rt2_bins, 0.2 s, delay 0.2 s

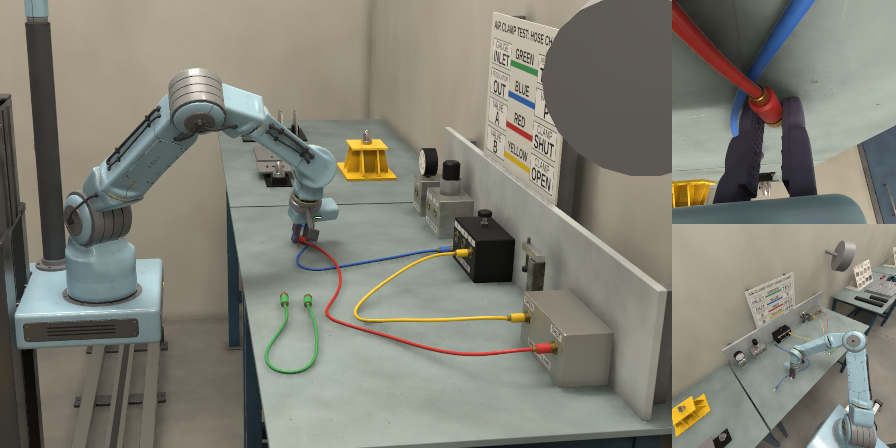R 483 10 875, -12 38 -92, -95 -31 0, 14. Base. Camera 248 -1956 1519, 15 94 -30, 99 -16 2

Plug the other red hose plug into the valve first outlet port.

0 140 122 160 128 129 115 255 128 128 128
